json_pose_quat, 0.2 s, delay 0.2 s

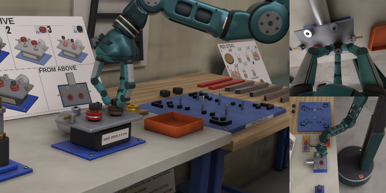R 396 317 108, 0 1 -100, -58 -82 0, 21, tips 0 -18 153, 17 10 153, -16 9 153. Camera -408 1066 356, 67 -71 -21, -72 -70 6
{"arm": {"position": [0.396, 0.317, 0.108], "rotation": [0.003, -0.953, 0.304, 0.001], "gripper": 0.021, "thumb": [0.000, -0.018, 0.153], "index": [0.017, 0.010, 0.153], "middle": [-0.016, 0.009, 0.153]}}

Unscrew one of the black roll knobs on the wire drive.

{"arm": {"position": [0.394, 0.315, 0.107], "rotation": [-0.002, -0.993, 0.116, 0.001], "gripper": 0.002, "thumb": [0.000, -0.005, 0.146], "index": [0.000, 0.000, 0.144], "middle": [-0.001, 0.001, 0.144]}}
